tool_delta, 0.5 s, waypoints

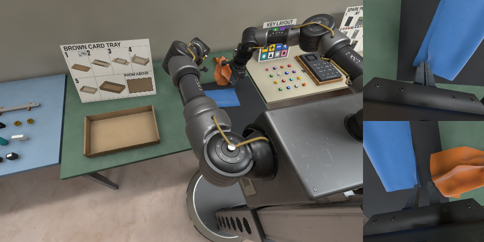R 337 765 699, 1 100 -3, -20 3 98, 22. L 91 805 641, 4 99 -13, 25 -14 -96, 1. Base. Camera 1606, 4 88 48, 100 -4 0

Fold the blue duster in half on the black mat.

L500504479494500507499 B500500500
